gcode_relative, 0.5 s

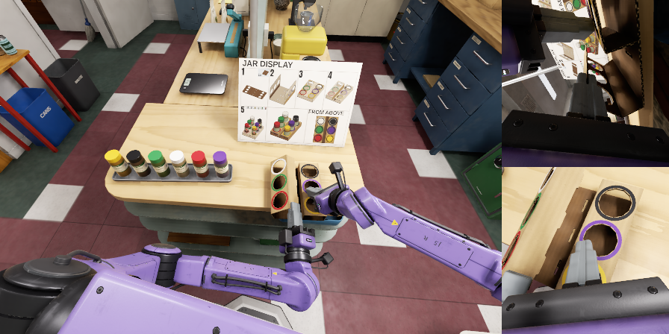R 503 -70 54, 50 46 -73, 68 -73 1, 0. L 428 -25 69, 98 22 0, -11 47 -88, 1. Base. Camera 118 20 660, 57 16 -81, 27 -96 0

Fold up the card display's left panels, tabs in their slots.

T1 G91 G1 X0.0 Y0.0 Z0.0 A0.0 B0.0 C0.0 S0.3
T2 G91 G1 X1.3 Y-6.0 Z-14.6 A20.3 B4.5 C0.8 S0.3
